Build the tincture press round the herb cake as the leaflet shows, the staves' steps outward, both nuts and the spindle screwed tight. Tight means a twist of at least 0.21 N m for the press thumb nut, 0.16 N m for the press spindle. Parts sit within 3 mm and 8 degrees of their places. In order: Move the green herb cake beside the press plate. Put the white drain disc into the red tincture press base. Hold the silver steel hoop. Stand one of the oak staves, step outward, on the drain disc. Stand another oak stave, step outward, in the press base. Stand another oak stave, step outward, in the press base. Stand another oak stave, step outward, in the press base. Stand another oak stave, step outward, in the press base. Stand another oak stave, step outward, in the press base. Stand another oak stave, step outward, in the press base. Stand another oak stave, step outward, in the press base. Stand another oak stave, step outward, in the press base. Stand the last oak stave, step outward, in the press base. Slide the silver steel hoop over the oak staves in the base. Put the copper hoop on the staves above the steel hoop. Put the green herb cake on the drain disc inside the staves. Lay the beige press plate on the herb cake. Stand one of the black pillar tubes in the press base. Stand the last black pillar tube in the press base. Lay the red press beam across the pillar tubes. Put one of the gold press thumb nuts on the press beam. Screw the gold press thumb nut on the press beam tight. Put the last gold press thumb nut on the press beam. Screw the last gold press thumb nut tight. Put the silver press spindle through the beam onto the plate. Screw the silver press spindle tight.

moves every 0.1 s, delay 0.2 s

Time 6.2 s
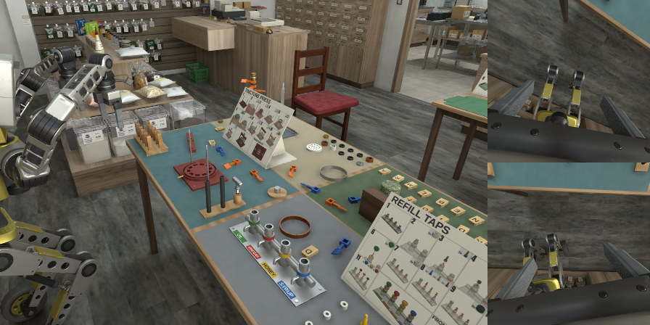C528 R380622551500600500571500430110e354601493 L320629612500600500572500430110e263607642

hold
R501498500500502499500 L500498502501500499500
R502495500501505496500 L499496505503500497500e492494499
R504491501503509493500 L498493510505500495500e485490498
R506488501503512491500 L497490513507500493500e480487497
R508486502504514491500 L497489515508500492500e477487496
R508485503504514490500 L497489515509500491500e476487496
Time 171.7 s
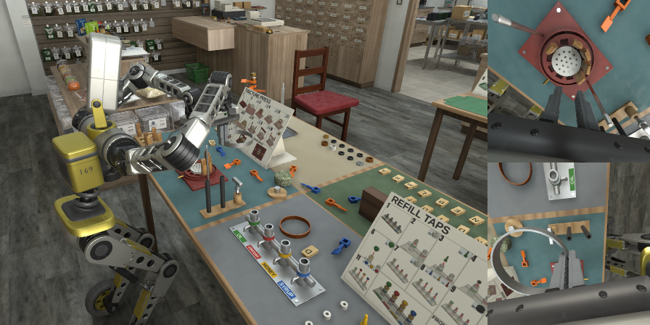C528 R482631527500600500421500439003e456609468 L447663587501600500588500453023e389599626

L466499532499506501500e468493532
L466500536500506500500
L466499537500506500500
L466499538500506501500
L467501538500505501500e461505528
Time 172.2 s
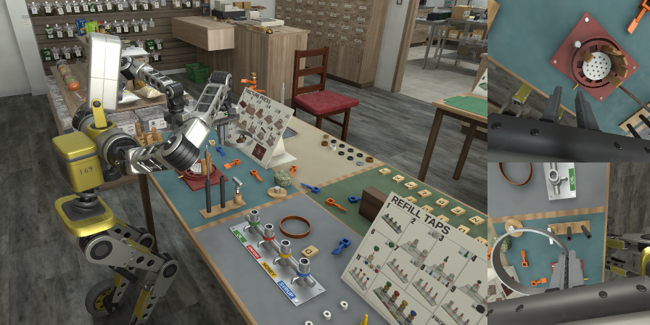C528 R482631527500600500421500439003e456609468 L428661601501600500583500444023e372593641

L467503538500505501500
L467505537500507501500
L468508537501508501500
L469509537501508500500e459516519
L469509537500508500500
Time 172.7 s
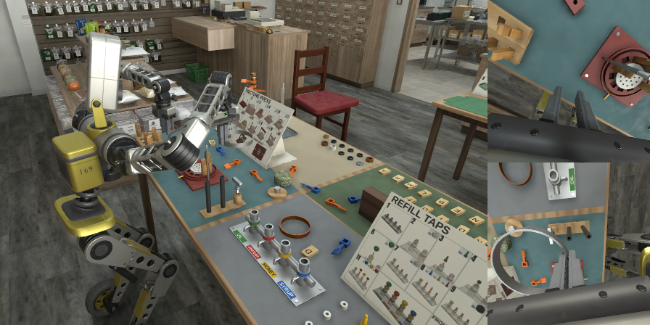C528 R482631527500600500421500439003e456609468 L410663621500600500576500435023e351598656

L469509537500509500500
L469509537500509501500e458521510
L468508537501509501500
L467506537501509501500
L467506537500509500500
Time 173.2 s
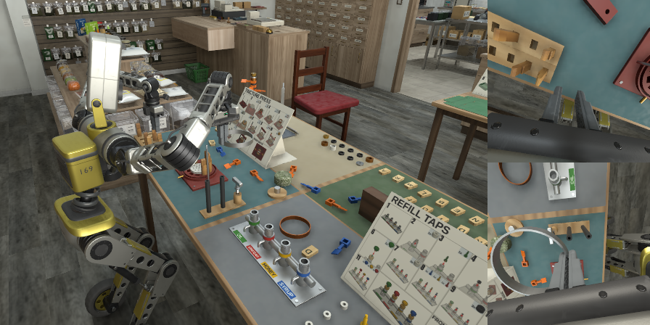C528 R482631527500600500421500439003e456609468 L394667640500600500564500423023e328608665

L469508536500509500500
L474512529501507501500
L480516520501505501500
L488519510
L495520503e494506499
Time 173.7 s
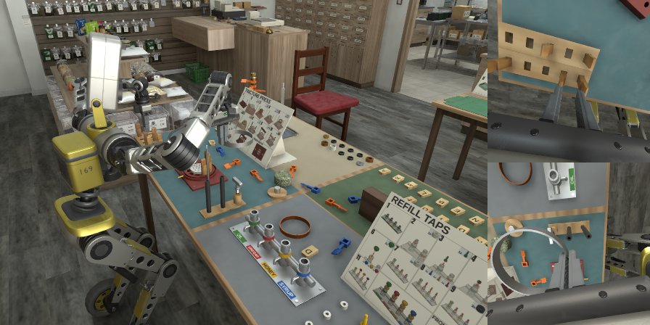C528 R482631527500600500421500439003e456609468 L378672657500600500552500414023e307623665

L499518500
L501515500
L500512501
L500508501
hold
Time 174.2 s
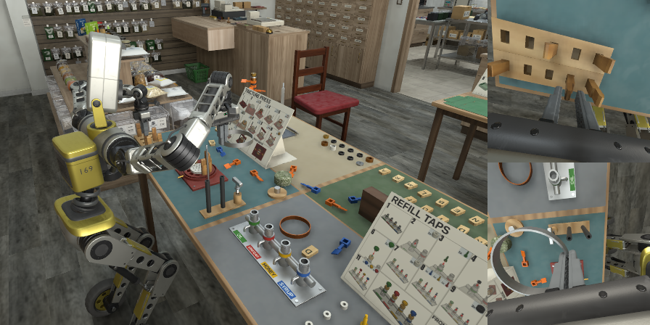C528 R482631527500600500421500439003e456609468 L376682659500600500551501414023e304627665

L500501500
hold
hold
L500500500500500500477
hold
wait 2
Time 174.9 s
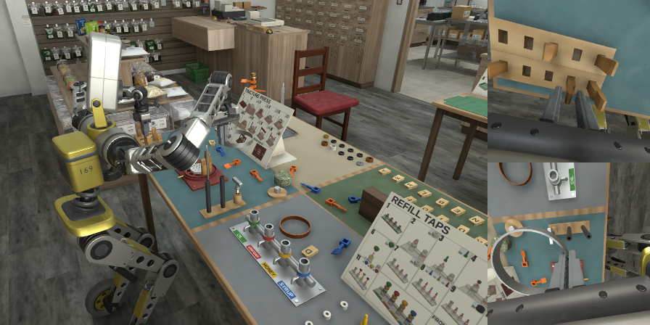C528 R482631527500600500421500439003e456609468 L376683659500600500551501414012e304628665

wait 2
L500494500
L500486501
L500474502
L500465501
L500456500e503484497
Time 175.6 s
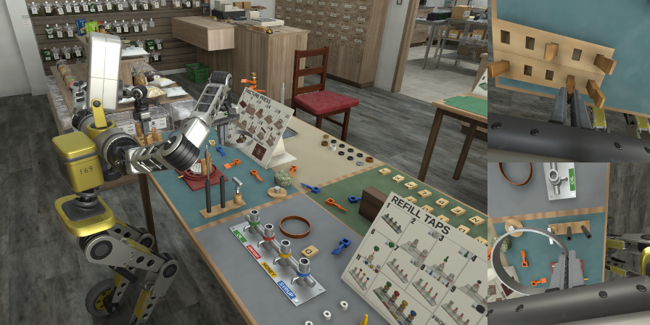C528 R482631527500600500421500439003e456609468 L376680659500600500551501414008e304627665

L500452499
L501457498
L502468497500497500500
L507482495500491500500
L511492493500485500500
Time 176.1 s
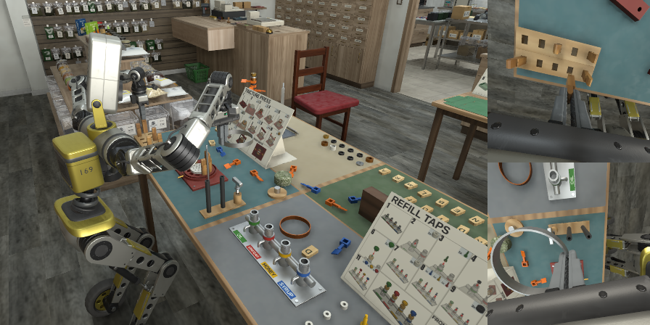C528 R482631527500600500421500439003e456610468 L376659659500600501551501414008e306620663

L514498491500482500500
L515500490499482500500e513486500
L515500490499482500500
L515500490500482500500
L515500491500482499500
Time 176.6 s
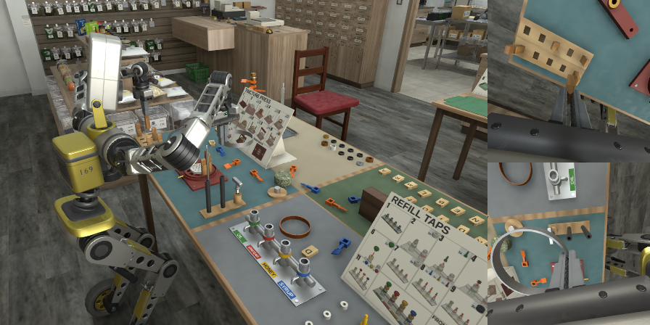C528 R482631527500600500421500439003e456609468 L382654655500600500571500429008e312613663

L516500491500482499500
L515500491500482500500
L515500490500482500500
L515500490500482500500e515487495
L515499490500482500500
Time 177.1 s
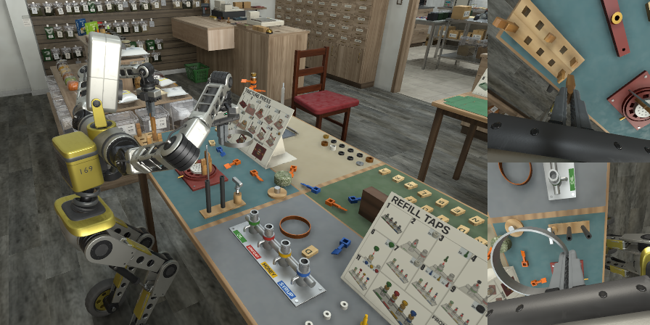C528 R482631527500600500421500439003e456609468 L390653650500600500590500457008e320608663

L515498491500482500500
L515498490500482499500
L514499487500482499500
L513500484500481500500
L512500483500481500500e514486492
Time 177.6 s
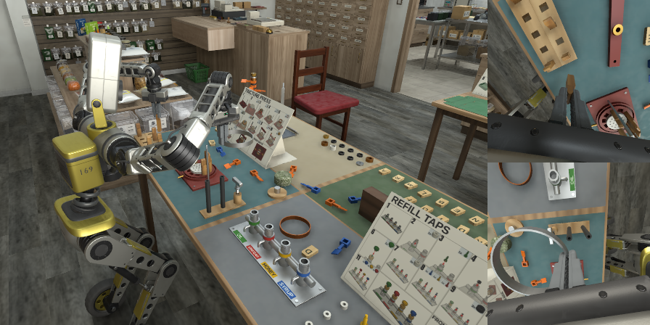C528 R482631527500600500421500439003e456609468 L398653645499600500599501489008e328602661

L512501483500482500500
L511501481500482499500
L511502480500482499500
L511501480500482500500
L512500480500482500500
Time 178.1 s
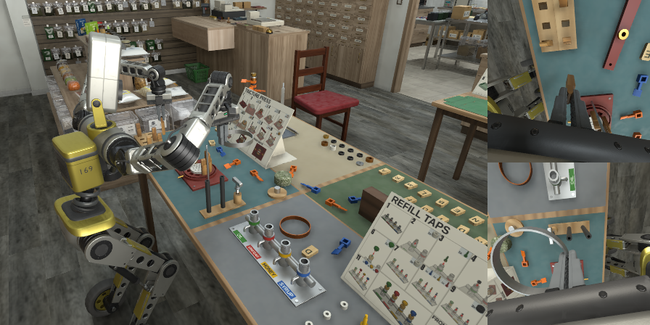C528 R482631527500600500421500439003e456609468 L405653636500600500597500523008e336595657

L513499480500482500500e516487486
L513498481500482500500
L513499482500482499500
L512500482500482499500
L511500481499482500500
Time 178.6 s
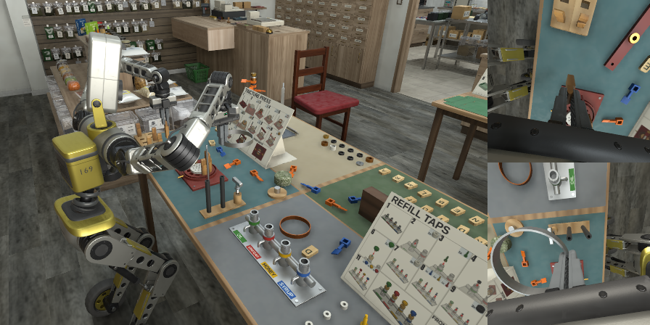C528 R482631527500600500421500439003e456609468 L411653626499600501584500554008e344589651

L512500481500482500500
L512500481500482500500e514489482
L513501481500482500500
L516502479500482499500
L520502477500482499500
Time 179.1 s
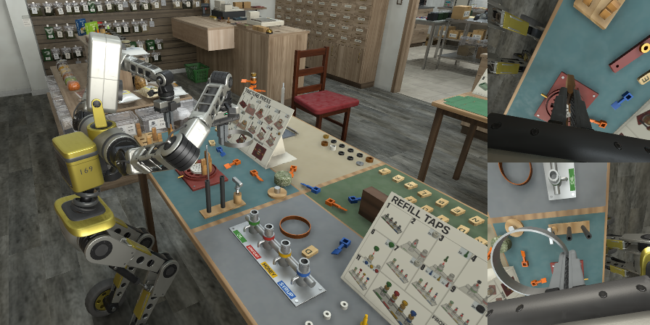C528 R482631527500600500421500439003e456609468 L418653616499600501562500579008e352584643

L529501475500482500500
L537500475500483500500
L541499480500484500500e535504471
L541498489500486499500
L538498504500488499500
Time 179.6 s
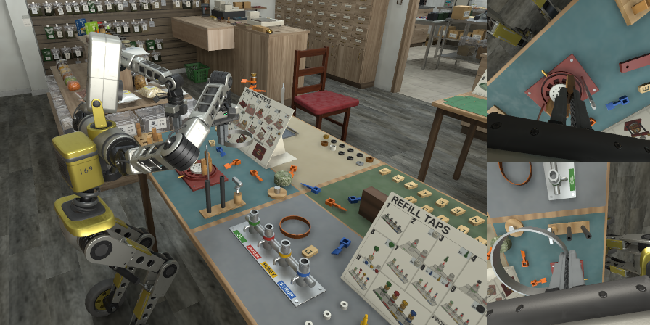C528 R482631527500600500421500439003e456609468 L431654604499600501533500594008e367582631

L533499517500490499500
L526500519500492499500
L517501514500495500500
L509501507500498500500
hold
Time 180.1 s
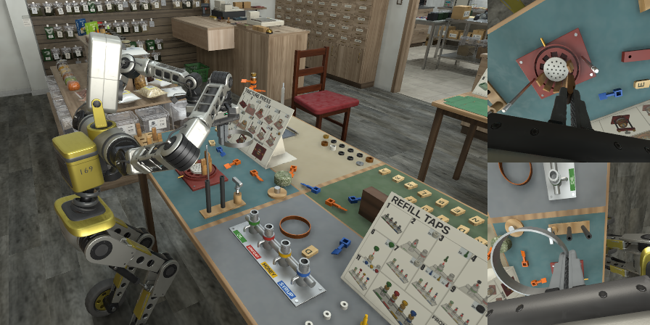C528 R482631527500600500421500439003e456609468 L449653606500600500512500599008e380588624

hold
hold
L499507499
L499515499
L499525500
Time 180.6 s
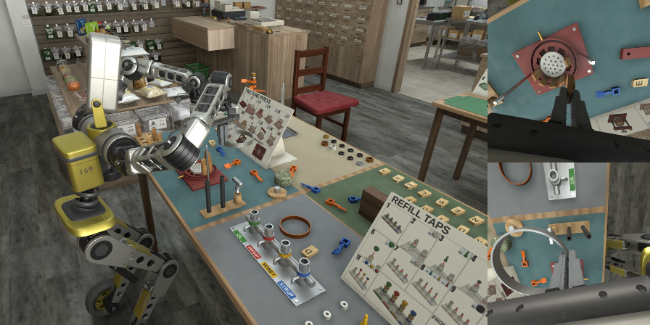C528 R482631527500600500421500439003e456609468 L452653608500600500510500599008e382590624

L499532501e505506502
L499536500
L499535499
L499528500
L500519500
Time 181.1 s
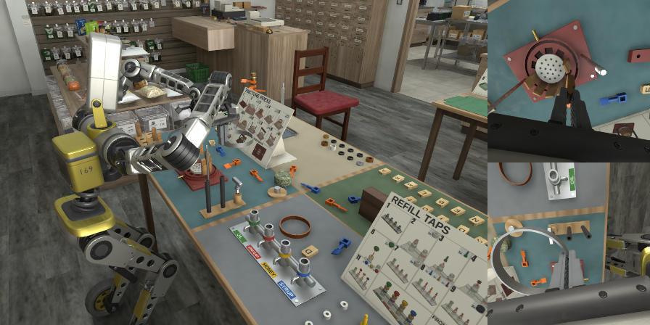C528 R482631527500600500421500439003e456609468 L451667608500600500510500599008e384593625

L500512500
L500508499
L500504499
Le501503503
L500500500
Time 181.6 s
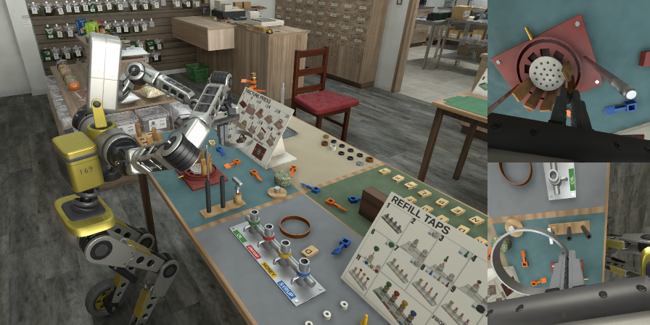C528 R482631527500600500421500439003e456609468 L451677607500600500510500599008e387596626

hold
hold
L500501500500499500500
L501502501
L501502500
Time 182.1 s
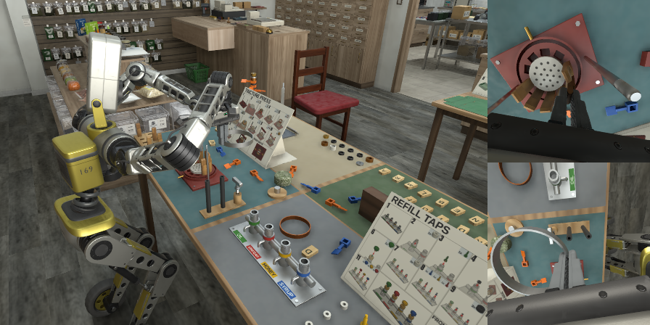C528 R482631527500600500421500439003e456609468 L451677607500600500510500599008e387597627

L501502500
L500502500
L500503500
L500503500
L500503500
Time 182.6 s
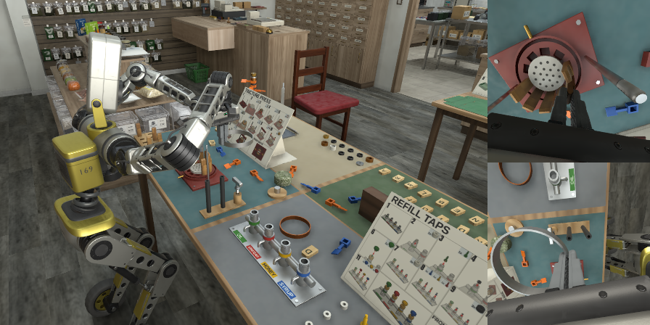C528 R482631527500600500421500439003e456609468 L452678607500600500509500600008e387597627

L500502500
hold
hold
hold
L500502500
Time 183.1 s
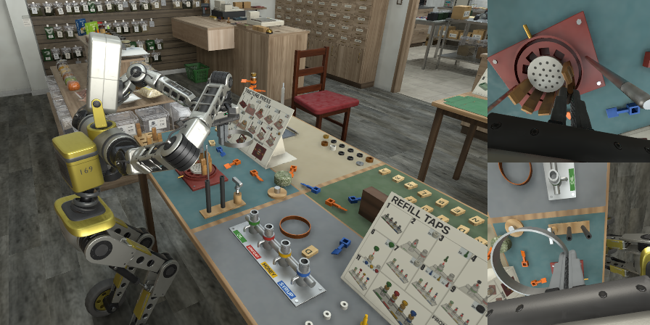C528 R482631527500600500421500439003e456609468 L452680607500600500509500600008e388598627

L500505500
L500506500
L500505500
L500504500
L500503500e501504504
hold
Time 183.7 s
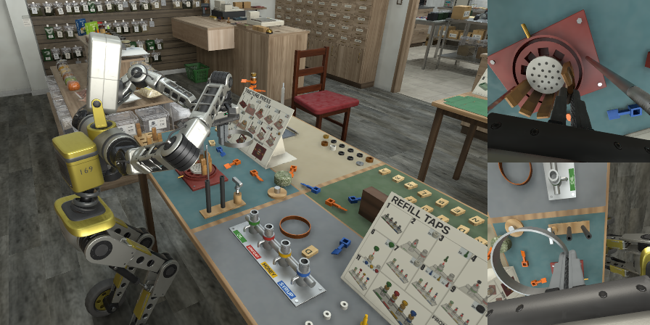C528 R482631527500600500421500439003e456609468 L452682607500600500509500600008e388599627

hold
hold
L500503500499500500515
L500502500
L500502500500500500500
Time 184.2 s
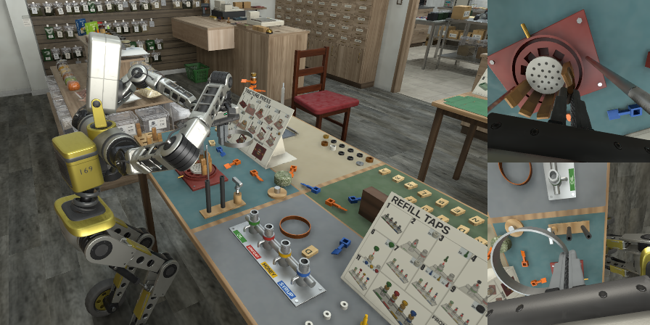C528 R482631527500600500421500439003e456609468 L452682607500600500509500600008e388600628

hold
L500499500
hold
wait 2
L500492500
L501483500
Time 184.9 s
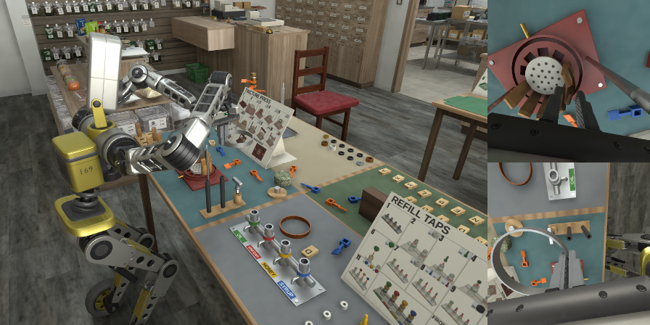C528 R482631527500600500421500439003e456609468 L452682607500600500510500600023e388600628

L500470499
L496462498500501500500
L488467495500507500500
L479479492500513500500
L474488489500517500500
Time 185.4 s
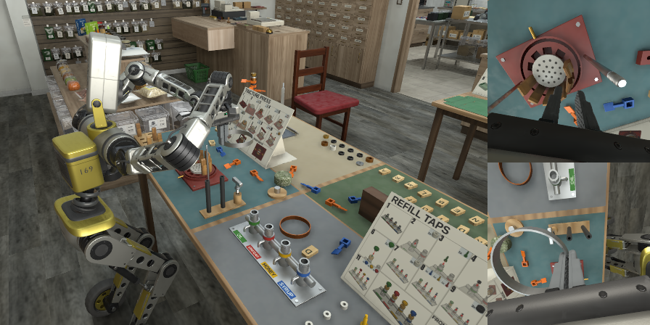C528 R482631527500600500421500439003e456609468 L451671607500600500510500600023e385595628

L472490487500518500500
L472491488500518501500e482488505
L474492492500518501500
L477496502500519501500
L479500512499519500500
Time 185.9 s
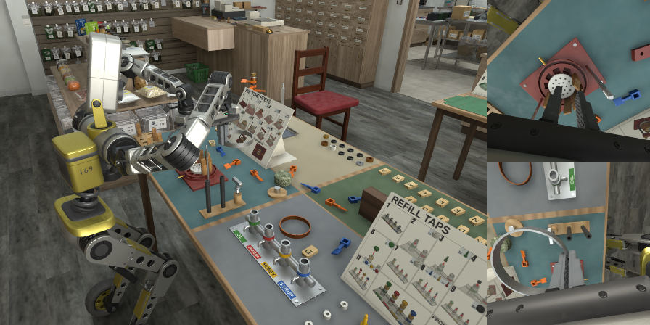C528 R482631527500600500421500439003e456609468 L438663601500600500538500592023e375588631

L479501517499518500500
L480500517500518500500
L481500517500518501500
L481501517500518501500
L480501517500518500500e480504516
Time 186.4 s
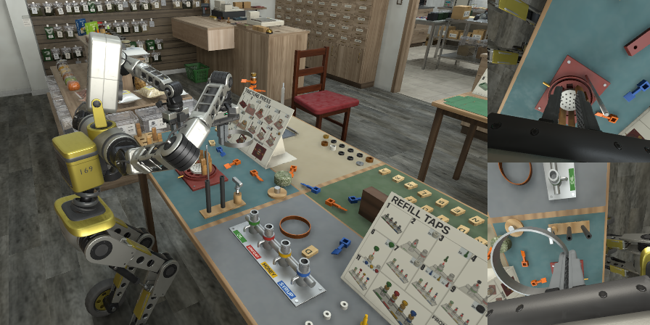C528 R482631527500600500421500439003e456609468 L427662606501600500567500574023e366588641

L480501516500518500500
L481500517500518500500
L482500517500518501500
L482502519500518500500
L482504521500518500500
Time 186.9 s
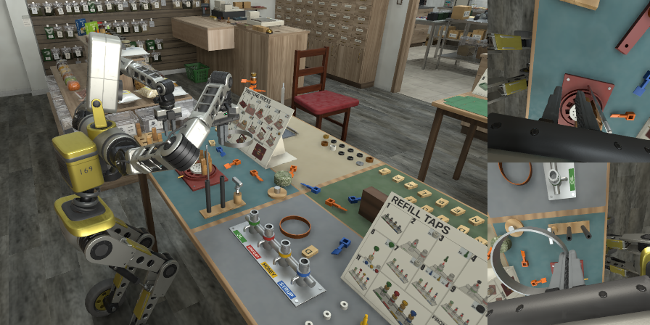C528 R482631527500600500421500439003e456609468 L416662615500600500588500548023e355592650

L485505523501518500500e480511513
L488505525501518501500
L488504526500518501500
L486504527500518500500
L485503526500518500500
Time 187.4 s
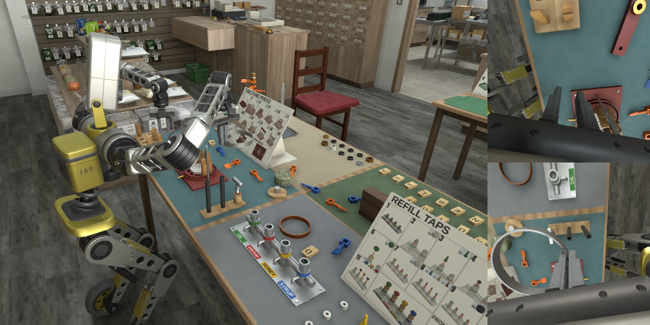C528 R482631527500600500421500439003e456609468 L408664627500600500599500516023e344598658

L486503525500518500500e479512508
L488503525500518500500
L487504526501519500500
L487505526501519500500
L487505526500518500500
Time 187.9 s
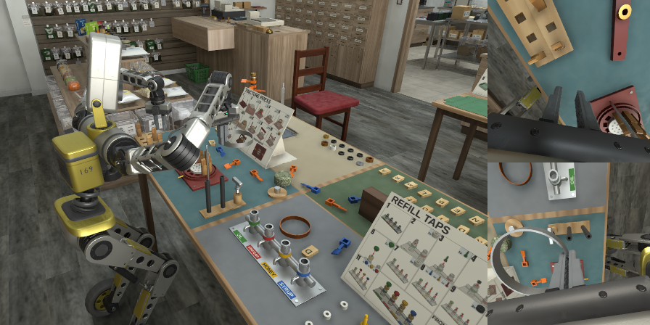C528 R482631527500600500421500439003e456609468 L401666640500600499599500483023e332606664

L488504525500518500500
L487504526500518500500
L486504526500518501500e484510501
L486504526501518501500
L487503526501519500500
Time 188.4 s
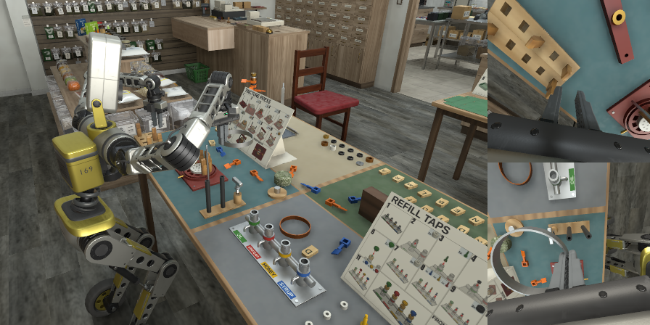C528 R482631527500600500421500439003e456609468 L394668654500600499587499451023e322614666

L486504526500519500500
L486505526500518500500
L487506524500518500500
L489510521500516500500
L491514517501512500500
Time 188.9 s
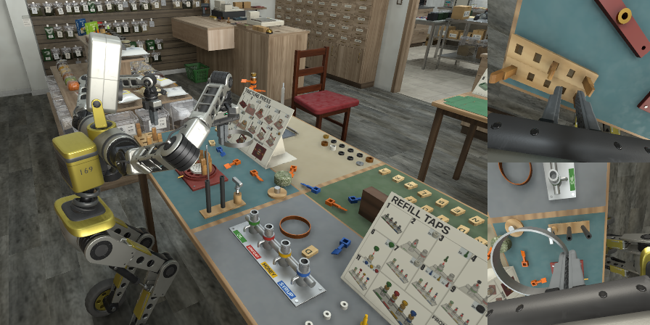C528 R482631527500600500421500439003e456609468 L386670668500600500566500425023e314620667

L495518509501507500500
L499520502e499503500
L500519500
L499515501
L499512501
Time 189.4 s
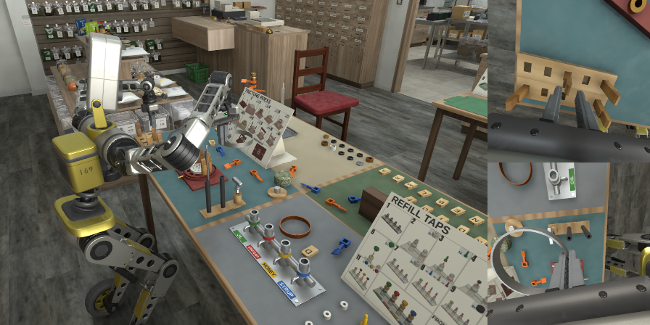C528 R482631527500600500421500439003e456610468 L382679675500600500551500414023e311624667

L500508501
L501504500
hold
hold
hold
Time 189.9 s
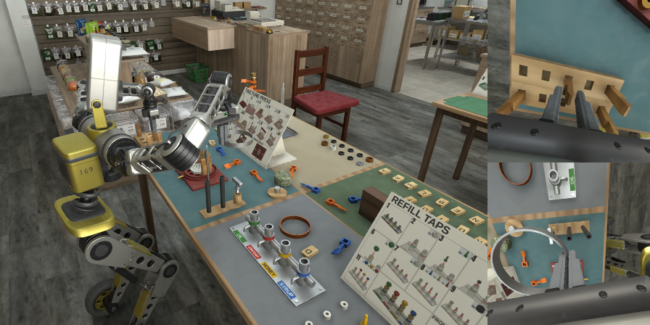C528 R482631527500600500421500439003e456610468 L382684675500600500551500414023e311626667

L500499500500500500477
hold
L500500500
hold
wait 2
L500494501
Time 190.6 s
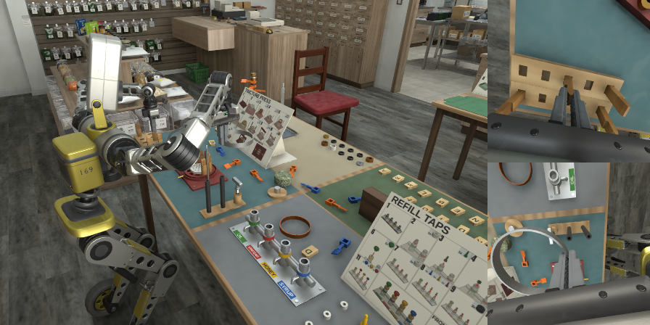C528 R482631527500600500421500439003e456610468 L382684675500600500551500414008e311626667

L499486501
L500474501
L500465500
L501456499
L501453498e505481497
L502457496
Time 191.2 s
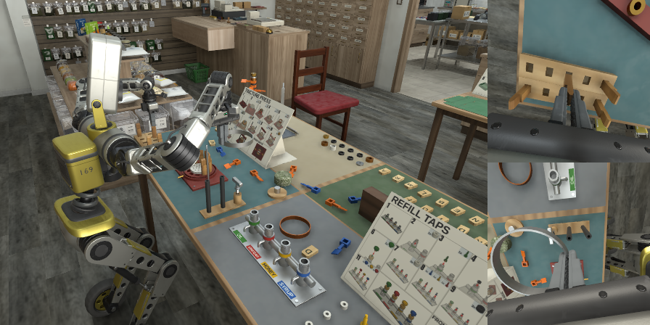C528 R482631527500600500421500439003e456610468 L382674676500600500551500414008e311624666

L504465491500499500500
L511479480500495500500
L518491468500492500500
L522499459500490501500e520484498
L523501455499490500500
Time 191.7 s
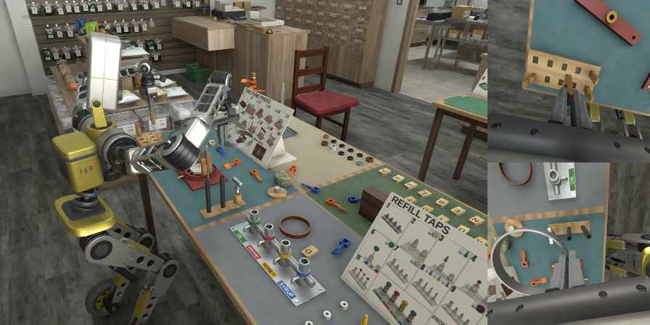C528 R482631527500600500421500439003e456609468 L385654671500600500553500415008e315615665

L523501455499490500500
L524502456499490500500e527481495
L526501456500490499500
L528500456500490499500
L527499457499490500500e535481487
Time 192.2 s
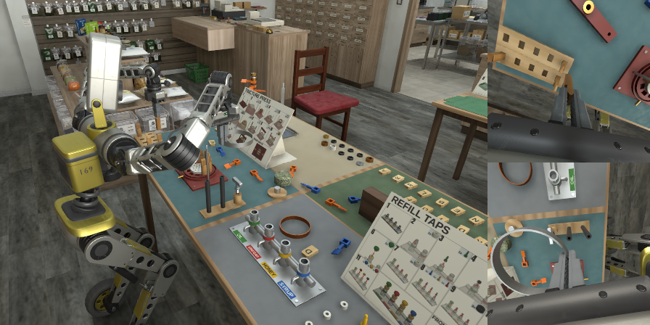C528 R482631527500600500421500439003e456609468 L397654648499600500568501427008e327606664

L525499459499490500500
L525499459500490499500
L526501458500490499500e536484480
L527501458499490500500
L529500461500490500500
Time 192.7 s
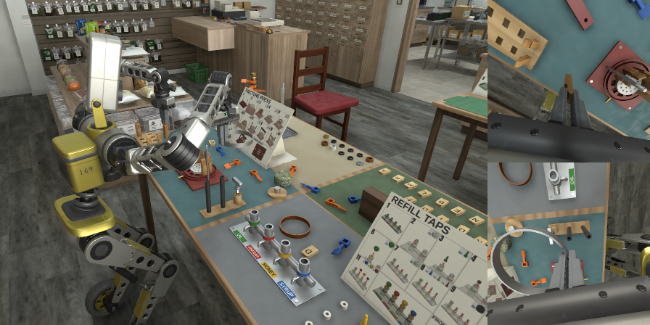C528 R482631527500600500421500439003e456609468 L411654626499600500580501440008e346596656

L530500467500491499500
L532500474500493499500e531495477
L534500479499495499500
L534500482500495500500
L527500486500496500500
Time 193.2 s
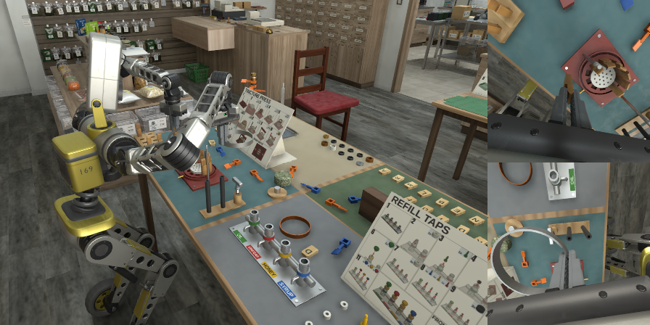C528 R482631527500600500421500439003e456609468 L427654607499600500589501455008e366591644

L518501490500497499500
L508505495
L502510498
L500516500e502503501
L501521501
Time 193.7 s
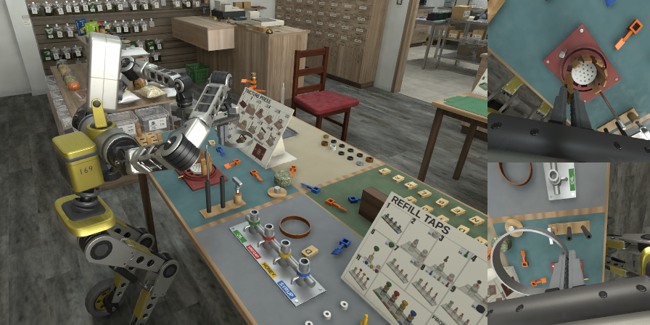C528 R482631527500600500421500439003e456609468 L439655600500600500592500460008e377593636

L501527501
L501531502
L500529501
L500524499e506507500
L500519499
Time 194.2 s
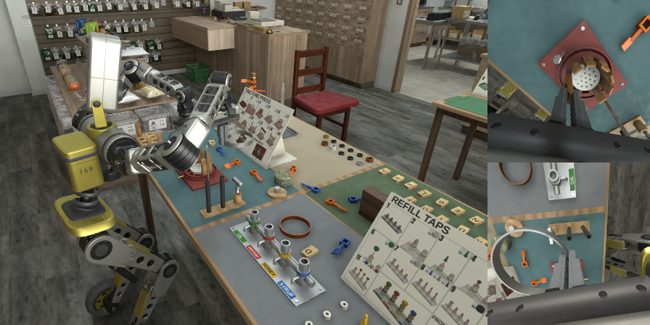C528 R482631527500600500421500439003e456609468 L439667601500600500592500460008e379597638

L500515499
L500511500
L500509500
hold
hold
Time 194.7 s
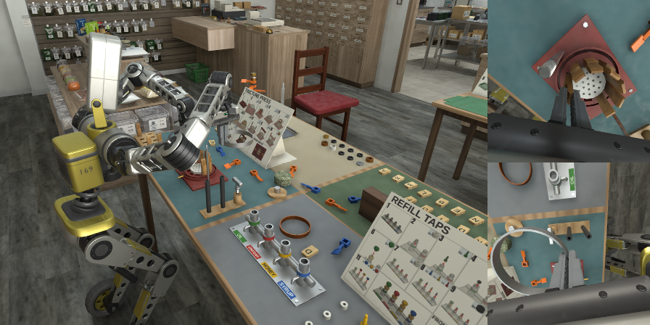C528 R482631527500600500421500439003e456609468 L439677600500600500592500460008e382600638

hold
L500501500
L500503500
L500504500
L500504500
L501504500
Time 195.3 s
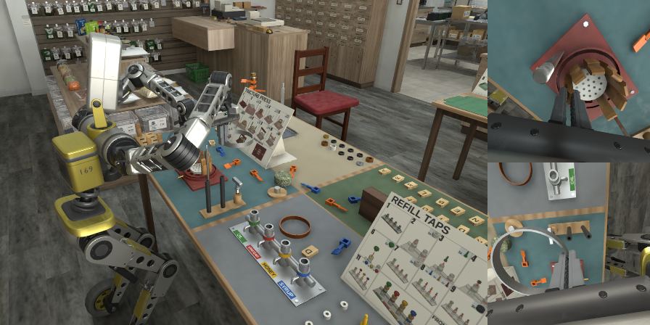C528 R482631527500600500421500439003e456609468 L440679600500600500592500460008e382601638

L501504500
L500504501
L500505501
L500505500
L500505500
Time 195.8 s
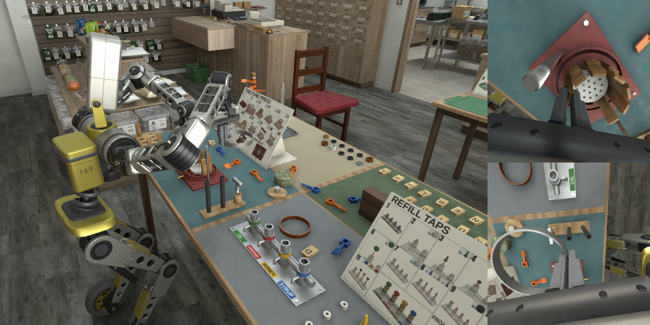C528 R482631527500600500421500439003e456609468 L440681600500600500592500460008e383602638

L500505500
L500506500
hold
hold
L500503500500500500515
L500501501
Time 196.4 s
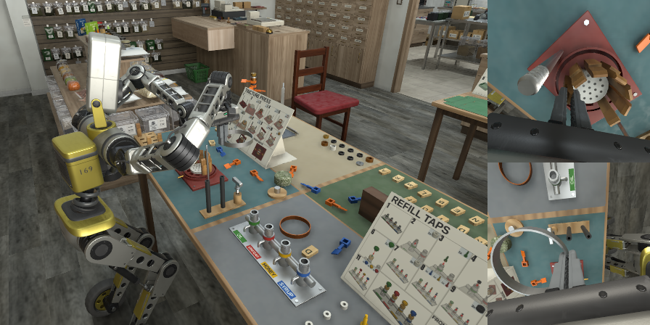C528 R482631527500600500421500439003e456609468 L440682600500600500592500460008e384602638

hold
L500498500
hold
hold
hold
